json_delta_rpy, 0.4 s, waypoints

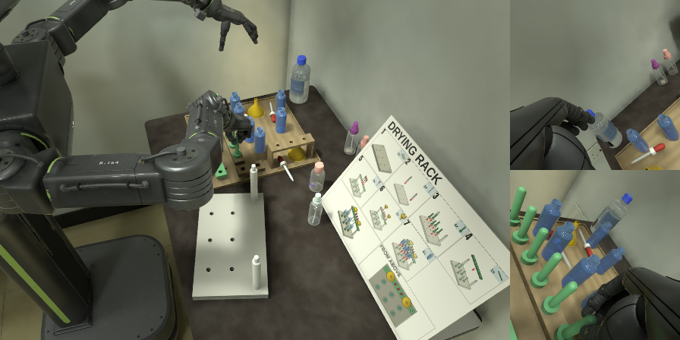R 524 43 88, 0 0 -100, 87 50 0, 4, tips 12 30 104, 20 49 106, 5 46 105, -9 33 52, -17 33 47. L 580 244 264, 10 -9 -99, -99 1 -10, 81, tips 13 10 103, 18 -89 104, 3 -90 105, -11 -90 102, -24 -88 86. Base. Camera 383 -762 875, 15 65 -75, 97 -24 -1

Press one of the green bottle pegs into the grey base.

{"right": {"position": {"x": -0.1, "y": 0.1, "z": 6.1}, "grip": 0.00, "thumb": {"thumb_x": 1.3, "thumb_y": 9.5, "thumb_z": -2.7}, "index": {"index_x": -1.2, "index_y": -6.6, "index_z": -2.6}, "middle": {"middle_x": -0.3, "middle_y": -3.1, "middle_z": -1.5}, "ring": {"ring_x": 0.1, "ring_y": -0.1, "ring_z": -3.0}, "little": {"little_x": 0.0, "little_y": 0.0, "little_z": -3.0}}, "base": {"forward": 0.0, "left": -0.1, "turn_left": 0.0}}
